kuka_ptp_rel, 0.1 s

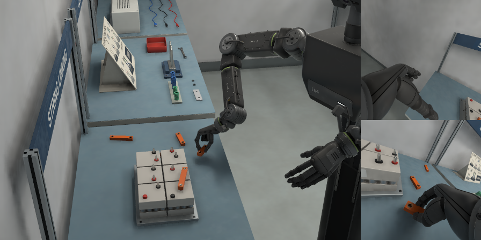R joints 40 73 -93 120 3 -75 149, 379 -371 47, 28 8 -96, 44 -89 5, 14, tips 13 25 104, 19 51 105, 7 52 105, -8 34 51, -18 34 45. L joints 61 84 -53 127 67 -46 97, 507 252 396, 31 -71 -64, -89 -44 6, 81, tips 13 10 103, 18 -89 104, 3 -89 105, -11 -90 102, -24 -88 86. Torso joints 875. Base. Camera 1248 937 1112, -44 -74 -51, -86 52 -2

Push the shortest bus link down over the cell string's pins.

R: GRIP(0.0)
R: SET_thumb({thumb_x -0.5, thumb_y -4.1, thumb_z 1.5})
R: SET_index({index_x 0.2, index_y 1.5, index_z 0.8})
R: SET_middle({middle_x 0.3, middle_y 1.8, middle_z 1.2})
R: SET_ring({ring_x 0.1, ring_y -0.1, ring_z -1.3})
R: SET_little({little_x -0.1, little_y 0.0, little_z -0.9})
